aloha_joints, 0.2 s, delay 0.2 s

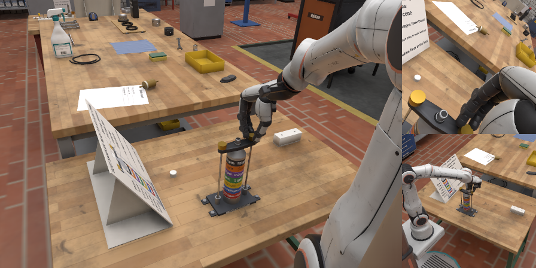R joints 24 -8 125 24 42 -68, 527 -110 255, 0 1 -100, 99 15 0, 14, tips 22 48 176, 34 79 178, 9 87 178, -14 60 80, -31 59 72. Torso joints 505. Base. Camera -100 295 725, 78 -30 -55, -34 -94 3
[0.426, -0.137, 2.186, 0.420, 0.727, -1.181, 0.10, 0.022, 0.048, 0.176, 0.034, 0.079, 0.178, 0.009, 0.087, 0.178, -0.014, 0.060, 0.080, -0.031, 0.059, 0.072, 0.505, 0.000, 0.000, 0.000]

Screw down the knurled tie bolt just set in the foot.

[0.323, -0.201, 2.247, 0.084, 0.539, -0.470, 0.00, 0.023, 0.071, 0.168, 0.032, 0.069, 0.174, 0.008, 0.074, 0.172, -0.015, 0.061, 0.080, -0.030, 0.059, 0.072, 0.505, 0.000, 0.000, 0.000]
